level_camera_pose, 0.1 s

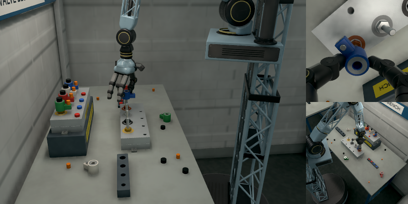R -131 528 1371, -2 100 -3, -53 -4 -85, 33, tips 0 -29 175, 30 95 177, 0 27 177, -30 95 176. Base. Camera 684, 0 39 92, 100 -1 0
R467632593498600497447496415033t500500500i500500500m500500500r500500500 B500500500

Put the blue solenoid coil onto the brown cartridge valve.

R467634593498600497447496415019t500521493i500501500m500469487
